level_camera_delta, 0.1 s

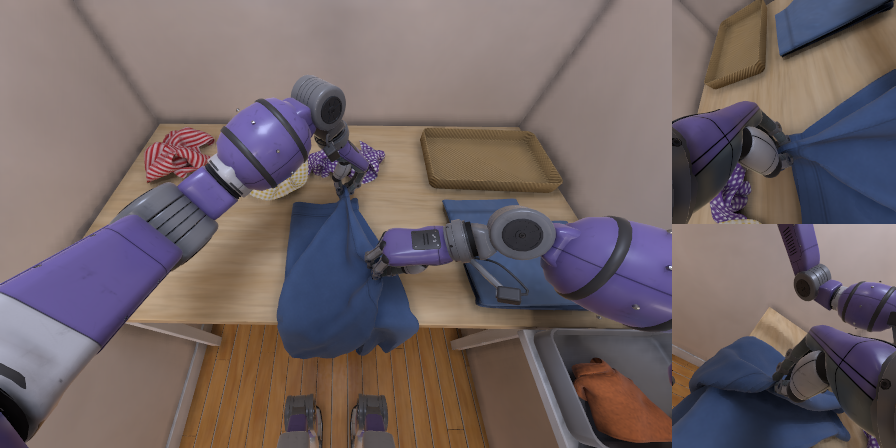R 82 427 168, -34 94 3, -94 -34 8, 0, tips 15 40 124, 23 51 125, 5 52 125, -10 43 55. L 12 438 376, -29 95 -12, -88 -31 -36, 0, tips 17 -44 122, 24 -57 126, 6 -53 124, -10 -43 56. Base. Head 0 57. Camera 1314, 0 84 54, 100 0 0

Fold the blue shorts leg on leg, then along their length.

R500499499500500500500t503521491i497489496m501491494r500500500 L500499494500500500500t500485493i497512495m499507496r500501501 B506500500 E500500
